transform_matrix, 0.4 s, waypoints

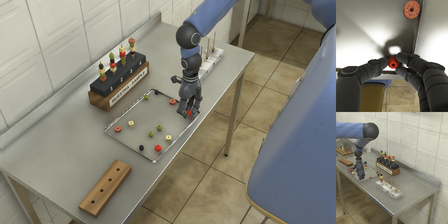R 572 -234 34, 0 0 -100, -2 -100 0, 15, tips 0 -19 177, 15 18 178, -15 18 178. Base. Camera 46 667 1070, 41 -58 -71, -82 -58 0
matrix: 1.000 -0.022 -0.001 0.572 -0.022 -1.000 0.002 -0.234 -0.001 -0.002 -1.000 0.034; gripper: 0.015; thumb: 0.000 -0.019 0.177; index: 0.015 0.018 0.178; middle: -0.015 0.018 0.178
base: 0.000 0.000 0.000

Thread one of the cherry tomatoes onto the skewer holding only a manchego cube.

matrix: 0.984 -0.178 0.001 0.583 -0.177 -0.984 -0.001 -0.264 0.001 0.001 -1.000 0.082; gripper: 0.001; thumb: 0.000 -0.017 0.175; index: 0.015 0.016 0.177; middle: -0.015 0.015 0.177
